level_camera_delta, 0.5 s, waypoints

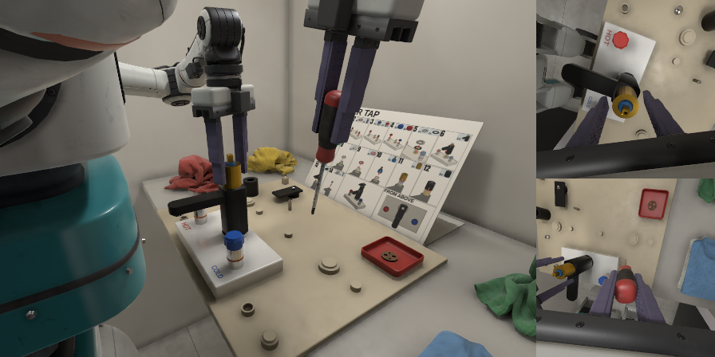R 85 80 389, -11 98 18, 52 21 -83, 29. L -79 194 535, 0 100 -1, 50 0 86, 62. Base. Camera 382, -1 36 93, 100 2 0

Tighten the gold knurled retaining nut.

R500500500500500500472 L500500500500465500500 B500500500
